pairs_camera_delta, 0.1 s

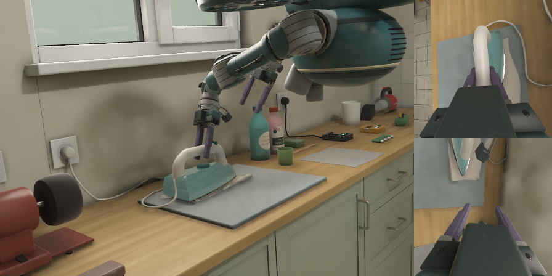R 150 -113 1526, -38 88 28, -67 -47 58, 60. L -16 52 1353, -13 94 -30, -70 13 70, 29. Camera 433, -8 -98 -19

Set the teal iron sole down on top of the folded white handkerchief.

R: position x=+0 y=-1 z=+0 rotation rx=+0.1 ry=+0.0 rz=+0.0 | L: position x=-1 y=-3 z=+0 rotation rx=+0.1 ry=+0.0 rz=+0.0 grip=-29
